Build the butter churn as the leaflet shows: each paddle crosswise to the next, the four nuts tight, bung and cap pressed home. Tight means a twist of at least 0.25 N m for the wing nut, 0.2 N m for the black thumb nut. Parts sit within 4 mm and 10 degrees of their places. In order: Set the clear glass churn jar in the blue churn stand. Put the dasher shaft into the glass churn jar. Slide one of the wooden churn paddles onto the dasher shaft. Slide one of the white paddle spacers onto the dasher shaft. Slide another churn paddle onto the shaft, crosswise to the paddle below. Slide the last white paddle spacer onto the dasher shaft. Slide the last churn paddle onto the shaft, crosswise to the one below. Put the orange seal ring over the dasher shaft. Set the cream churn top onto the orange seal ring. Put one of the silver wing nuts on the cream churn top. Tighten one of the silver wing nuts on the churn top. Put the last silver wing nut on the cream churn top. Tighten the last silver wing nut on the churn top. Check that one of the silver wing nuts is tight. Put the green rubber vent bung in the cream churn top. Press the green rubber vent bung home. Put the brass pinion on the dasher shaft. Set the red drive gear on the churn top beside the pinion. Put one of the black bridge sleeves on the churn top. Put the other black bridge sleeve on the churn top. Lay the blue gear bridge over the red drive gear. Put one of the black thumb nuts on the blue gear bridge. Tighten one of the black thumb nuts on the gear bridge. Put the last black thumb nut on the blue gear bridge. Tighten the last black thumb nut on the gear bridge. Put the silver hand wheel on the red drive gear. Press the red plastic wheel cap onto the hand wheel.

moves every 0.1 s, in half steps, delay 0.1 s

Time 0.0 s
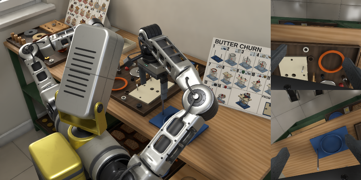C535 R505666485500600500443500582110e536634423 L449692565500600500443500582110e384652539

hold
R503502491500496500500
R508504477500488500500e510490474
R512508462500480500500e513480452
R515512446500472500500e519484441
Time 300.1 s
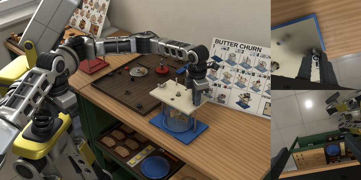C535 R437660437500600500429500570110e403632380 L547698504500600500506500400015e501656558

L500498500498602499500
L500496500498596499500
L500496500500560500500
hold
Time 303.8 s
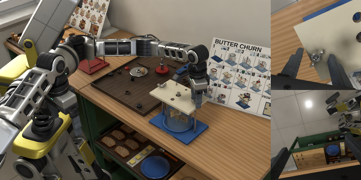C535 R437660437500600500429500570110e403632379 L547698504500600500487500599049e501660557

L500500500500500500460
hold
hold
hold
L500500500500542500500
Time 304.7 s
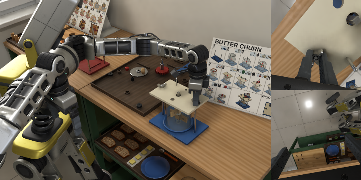C535 R437660437500600500429500570110e403632379 L547698504500600500546500589015e501658557

L500500500500602500500
L500500500501600498500
L500498500501600498500
L500498500500602500500e501488503
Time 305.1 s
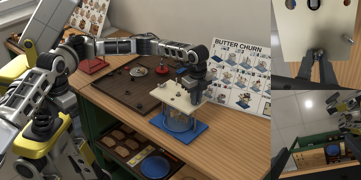C535 R437660437500600500429500570110e403632379 L547698504500600500595500531015e501658557

L502498501500602500500
L502500501500600500500
L502498501500600500500
L502500501501602498500
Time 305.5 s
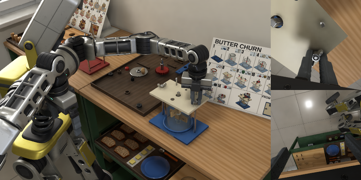C535 R437660437500600500429500570110e403633380 L547698504500600500590500456015e501657558

L502500501501602498500
L502498501500600500500e499490502
L500498500500600500500
L500500500501600498500
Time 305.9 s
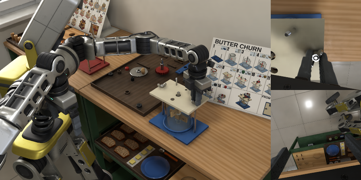C535 R437660437500600500429500570110e403632379 L547698504500600500533500406015e501655558

L500500500501602498500
L500500500500602500500
L500500500500594500500
L500500500500558500500
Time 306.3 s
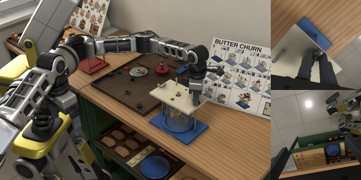C535 R437660437500600500429500570110e403632379 L547698504500600500458500409015e501656558

L500500500500520500500
hold
hold
L500500500500500500534
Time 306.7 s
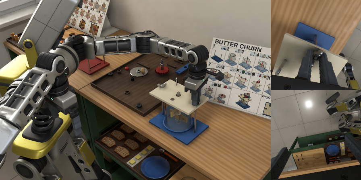C535 R437660437500600500429500570110e403632379 L547698504500600500443500418015e501656558

hold
hold
hold
L500500500500476500500e502494501
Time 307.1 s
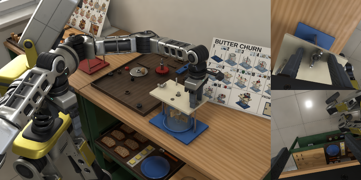C535 R437660437500600500429500570110e403632379 L547698504500600500443500418049e501656558

L500500500500434500500
L500498500500404500500
L501500498500396500500
L501500498500396500500
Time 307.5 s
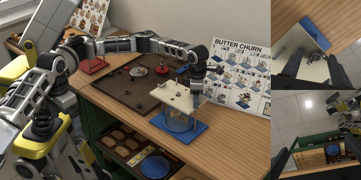C535 R437660437500600500429500570110e403632380 L547698504500600500503500400049e501656558

L500500500500396500500e500498500
L500500500500396500500
L500500500498398499500
L500502500498398499500
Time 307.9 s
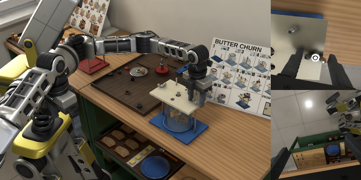C535 R437660437500600500429500570110e403632379 L547698503501600500574499432049e501656558

L499500502499396502500
L499500502499396502500e500500500
L500500500500396500500
L498498499500396500500
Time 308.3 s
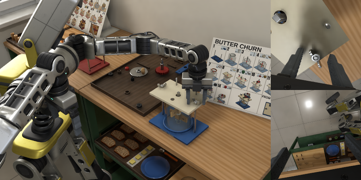C535 R437660437500600500429500570110e403632379 L547698504501600500600499506049e501657558

L498500499499396502500
L500500500500396500500
L500502500500396500500e501502498
L500500500500396500500
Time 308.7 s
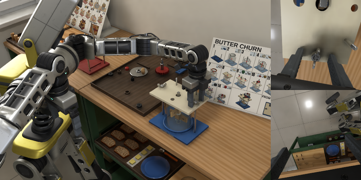C535 R437660437500600500429500570110e403632379 L547698504500600500566500575049e501658557

L500500500499396502500
L500500500499398502500
L502500501500398500500e500500500
L502500501500396500500
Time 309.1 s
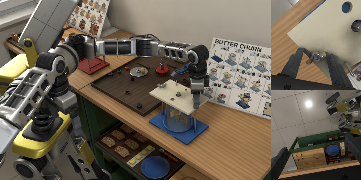C535 R437660437500600500429500570110e403632379 L547698504500600500492500600049e501659557

L499500502500396500500
L500502500500396500500
L500502500500396500500
L500498500500396500500e500502500
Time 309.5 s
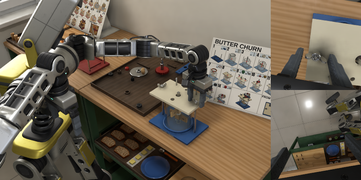C535 R437660437500600500429500570110e403632379 L547698504500600500423500564049e501661556

L500498500500396500500
L500500500500396500500
L500502500500396500500
L500502500500420500500
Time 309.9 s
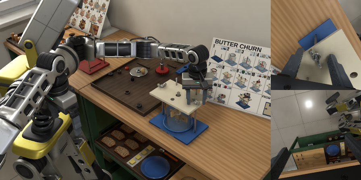C535 R437660437500600500429500570110e403632380 L547698504500600500401500489049e501663556

L500500500500462500500
hold
hold
L501500498500502500460
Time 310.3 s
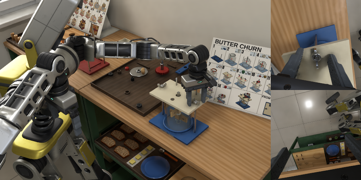C535 R437660437500600500429500570110e403632380 L547698504500600500404500473049e501663555

L500500500500502500460
L500500500500500500469
hold
hold
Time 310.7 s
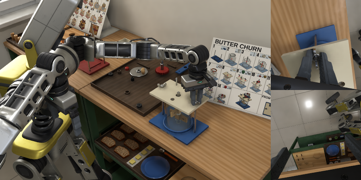C535 R437660437500600500429500570110e403632380 L547698504500600500404500473015e501663555

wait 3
L500500500500540500500
L500500500500580500500e500488506
L500500500500592500500
L502500501500594500500
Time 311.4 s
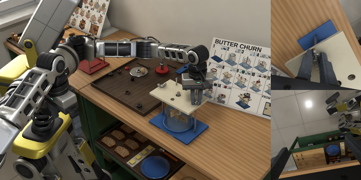C535 R437660437500600500429500570110e403632379 L547698504500600500402500520015e501661556

L502500501500594500500
L502500501500594500500
L502500501500594500500
L502500501500594500500
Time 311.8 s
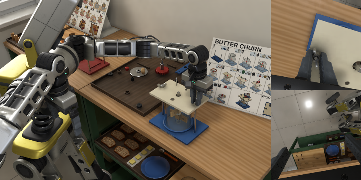C535 R437660437500600500429500570110e403632379 L547698504500600500440500580015e501661556

L502498501500594500500e500486506
L502498501500592500500
L502498501498592499500
L502498501498594499500
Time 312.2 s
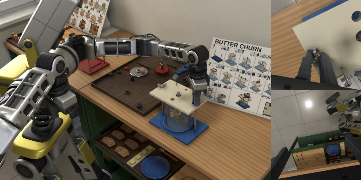C535 R437660437500600500429500570110e403632379 L547698504500600500507500600015e501659557

L502498501501594498500
L502498501501594498500
L502498501501594498500
L500498500500586500500
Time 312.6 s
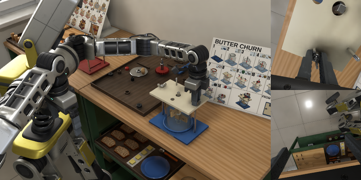C535 R437660437500600500429500570110e403632379 L547698504500600500571500570015e501659557

L500498500500554500500e499490504
hold
hold
hold
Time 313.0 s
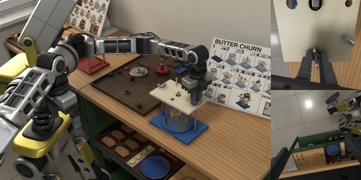C535 R437660437500600500429500570110e403631379 L547698504500600500586500551015e501657558

hold
hold
L500496500
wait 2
L500494500500512500500
L500494500500524500500
L500494500500528500500
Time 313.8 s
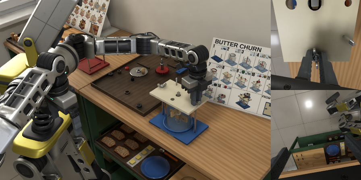C535 R437660437500600500429500570110e403631379 L547698504500600500589500546015e501657558

L500496500500528500500
L500494500500528500500
L500494500500528500500
L500494500500528500500
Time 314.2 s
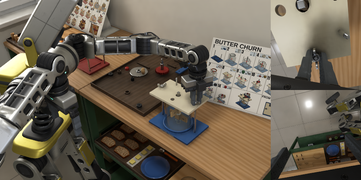C535 R437660437500600500429500570110e403631379 L547698504500600500597500526015e501657557

L500494500500528500500
L500494500500528500500
L498494499500528500500
L498494499498528499500
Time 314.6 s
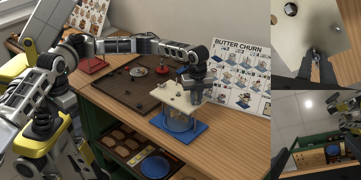C535 R437660437500600500429500570110e403631379 L547698504500600500600500504015e501657558

L498494499498528499500
L498494499500528500500
L501494498501528498500
L500494500501528498500
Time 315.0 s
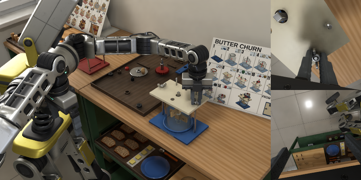C535 R437660437500600500429500570110e403631379 L547698504500600500598500483015e501657558

L500494500500528500500
L500494500500528500500
L500494500500528500500
L500494500500528500500
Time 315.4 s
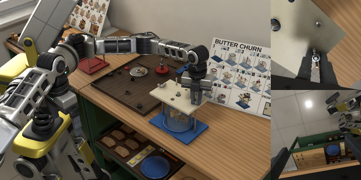C535 R437660437500600500429500570110e403631379 L547698504500600500592500462015e501657558

L501494498500528500500
L501494498500528500500e500490500
L502494501501528498500
L502494501501528498500
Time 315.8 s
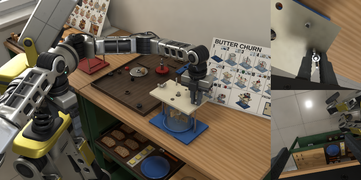C535 R437660437500600500429500570110e403632379 L547698504500600500582500442015e501656558

L500494500500528500500
L500494500498526499500
L500494500498526499500
L500494500500528500500
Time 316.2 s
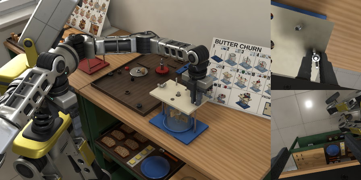C535 R437660437500600500429500570110e403631379 L547698504500600500568500427015e501656558

L500494500501528498500
L500494500501528498500
L500494500500528500500
L500496500500528500500
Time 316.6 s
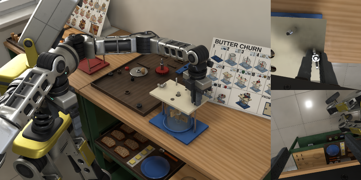C535 R437660437500600500429500570110e403631379 L547698504500600500550500414015e501656558

L500496500500528500500
L502496501500528500500
L502496501500528500500
L502494501500528500500
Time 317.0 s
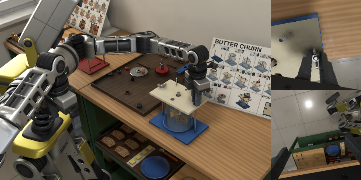C535 R437660437500600500429500570110e403631379 L547698504500600500530500405015e501656558

L502494501500528500500
L502494501501528498500
L502496501501528498500e499490504
L502496501498528499500
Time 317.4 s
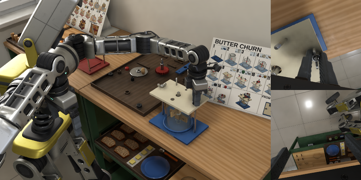C535 R437660437500600500429500570110e403631379 L547698504500600500509500400015e501655558

L502496501498528499500
L502496501501526498500
L502496501501526498500
L500496500500528500500
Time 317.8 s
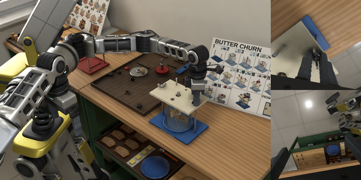C535 R437660437500600500429500570110e403631379 L547698504500600500488500401015e501655558

L500496500500528500500
L500496500500528500500
L502496501500528500500
L500496500500528500500
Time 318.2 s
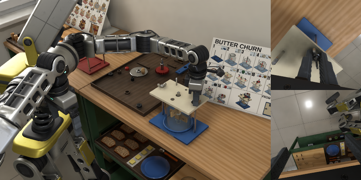C535 R437660437500600500429500570110e403631379 L547698504500600500467500406015e501655558

L500496500500528500500
L500496500500522500500
L500496500500514500500
L500496500498510499500
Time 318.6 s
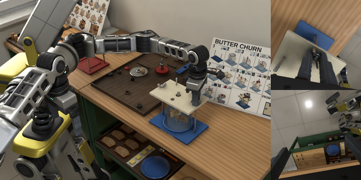C535 R437660437500600500429500570110e403631379 L547698504500600500451500413015e501655558

L500496500498510499500
L500494500500510500500
L500494500500510500500
hold
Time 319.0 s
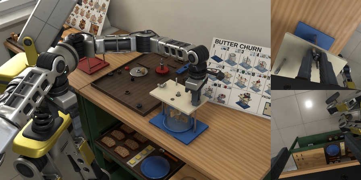C535 R437660437500600500429500570110e403631379 L547698504500600500446500416015e501655558

hold
L500494500501502498514
L500494500501502498508
hold
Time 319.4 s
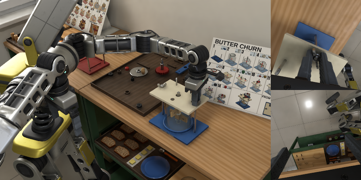C535 R437660437500600500429500570110e403631379 L547698504501600500444500417028e501654558

hold
L500504500499496502500
L498502499499468502500
L498502499500436500500
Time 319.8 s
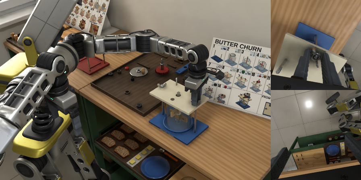C535 R437660437500600500429500570110e403631379 L547697504500600500448500415023e501655558

L500500500500424500500e499498504
L500500500500422500500
L500500500500422500500
L500502500500428500500
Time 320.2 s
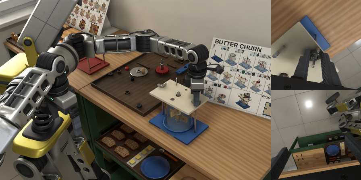C535 R437660437500600500429500570110e403631379 L547697503500600500503500400023e501655558

L500500500500456500500
hold
L500500500500498500500
hold
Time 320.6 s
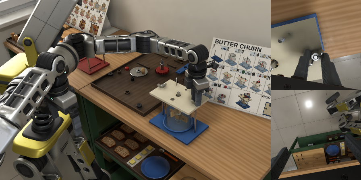C535 R437660437500600500429500570110e403631379 L547697503500600500530500405023e501656558

hold
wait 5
L500502500500500500477
hold
hold
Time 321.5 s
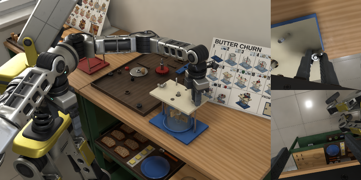C535 R437660437500600500429500570110e403631379 L547698504500600500530499405015e501656558

hold
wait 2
L501500498500506500500
L500500500500512500500
L500500500500516500500
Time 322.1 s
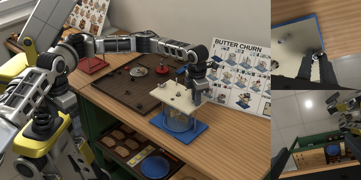C535 R437660437500600500429500570110e403631379 L547698504500600500526500403015e501656558

L500498500500516500500
L500500500500516500500
L500500500500516500500
L502500501500512500500
